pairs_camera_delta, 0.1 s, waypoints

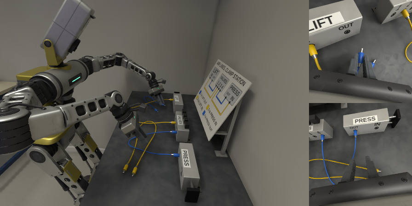R -42 146 669, 52 74 43, 7 46 -89, 28. L 52 1 1164, 39 92 5, -65 32 -69, 14. Base. Camera 581, 5 -89 -45

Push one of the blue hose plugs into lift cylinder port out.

L: position x=+5 y=-3 z=-4 rotation rx=+0.6 ry=-8.2 rz=-3.6 grip=-14 | base forward=+0 left=+0 turn_left=+0.0
